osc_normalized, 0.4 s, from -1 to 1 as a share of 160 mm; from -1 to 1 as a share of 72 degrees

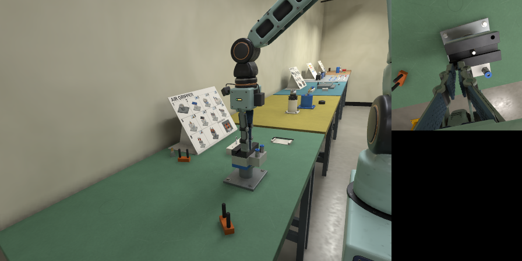R 372 -101 145, 0 0 -100, 0 -100 0, 8. Base. Camera 115 488 400, 58 -76 -30, -80 -59 -8

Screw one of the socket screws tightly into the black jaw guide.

[0.000, 0.007, -0.001, 0.001, -0.004, -0.674, 1.00, 0.000, 0.000, 0.000]
